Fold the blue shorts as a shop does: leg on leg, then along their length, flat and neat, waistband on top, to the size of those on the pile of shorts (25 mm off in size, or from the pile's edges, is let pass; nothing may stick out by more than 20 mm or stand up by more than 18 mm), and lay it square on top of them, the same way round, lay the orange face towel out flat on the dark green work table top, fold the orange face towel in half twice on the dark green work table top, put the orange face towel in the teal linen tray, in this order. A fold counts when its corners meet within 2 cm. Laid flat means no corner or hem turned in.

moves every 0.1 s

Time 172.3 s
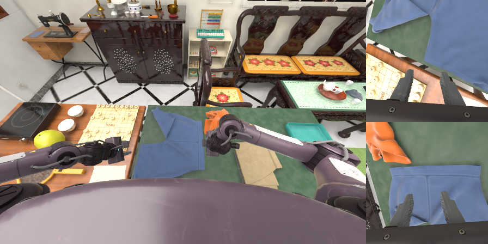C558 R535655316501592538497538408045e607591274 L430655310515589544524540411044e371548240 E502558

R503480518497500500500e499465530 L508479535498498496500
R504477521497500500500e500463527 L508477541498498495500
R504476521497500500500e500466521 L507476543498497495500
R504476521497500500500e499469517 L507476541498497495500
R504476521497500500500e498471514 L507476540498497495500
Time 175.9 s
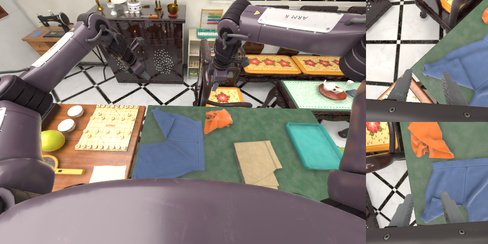C558 R539606371501598520496520402045e586525299 L452608393519589541567519428049e403556300 E502558

L526503486496486499500e515496510
L526503486496486499500e515491510
L525504486495486499500e518491511
R501499498 L524505487495486499500e521491512
L525505488496486499500e520490511
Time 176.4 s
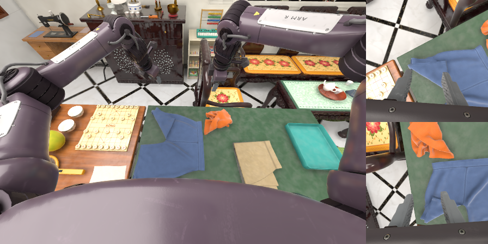C558 R539607371501598521496521402045e586525300 L466611387510592538584512448049e410553305 E502558

L525505488495486498504e523491512
L525504488495486498500e525492512
L523504488496487499500e525492510
L519503489497489499500
Re496501502 L513503491497492499497e517495506
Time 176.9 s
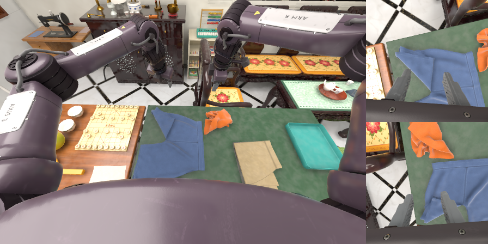C558 R539606371501598520496520402045e585525299 L478613381504595532595507469053e421548309 E502558

L506501494
L501499497500499500500
hold
hold
hold
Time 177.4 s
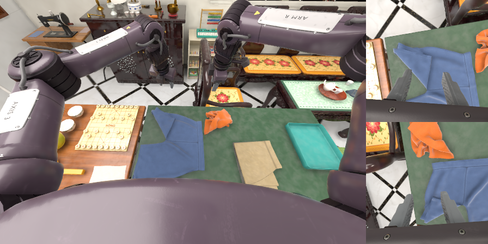C558 R539606371501598520496520402045e586525299 L480614380503595531596506473050e422547310 E502558

hold
hold
hold
L499499498
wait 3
R500500498 L500500498
R500503498e496507502 L500503498e504504501
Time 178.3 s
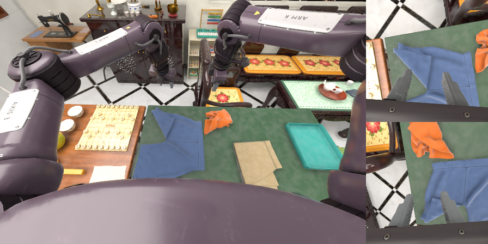C558 R539606371501598520496521402045e586525299 L480614380503595531596506473050e422547310 E502558

R500508499 L499508498
R500512499e496514503 L499511499e504513501
R500515499e496518502 L500515499e504518501
R500520498e497523502 L500520498e504522501
R500521498e497523503 L500521498e504522501
